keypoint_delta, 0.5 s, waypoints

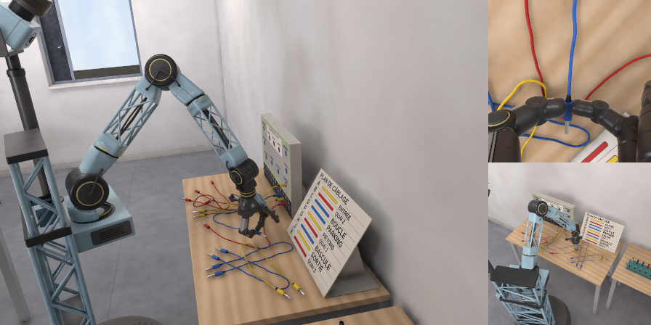R -11 838 1361, 10 99 12, 64 -16 75, 6, tips 0 -17 158, 30 109 170, 0 12 161, -30 102 173. Base. Camera 888, -3 37 93, 100 7 0

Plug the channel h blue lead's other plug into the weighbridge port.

R505467531508498499496501495t500513492i500500500m500479486r500494502 B500500500
